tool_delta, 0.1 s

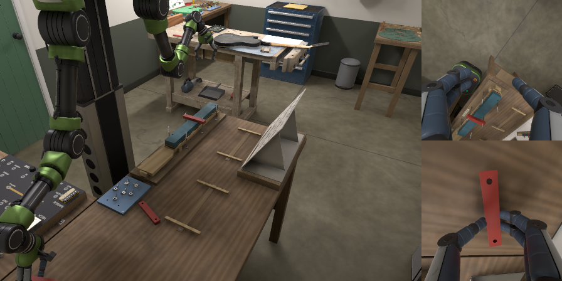R -521 894 521, -3 98 -19, -16 -20 -97, 18, tips 0 -16 144, 12 19 146, -12 19 146. L -20 639 1809, 0 100 1, 100 0 2, 71, tips 0 45 145, 12 -43 146, -12 -44 146. Base. Camera 1787, 1 57 82, 100 -2 0

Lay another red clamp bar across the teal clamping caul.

R525488482483499498486t500522489i500481493m500479492 L500500500500500500500t500501499i500500500m500500500 B500500500
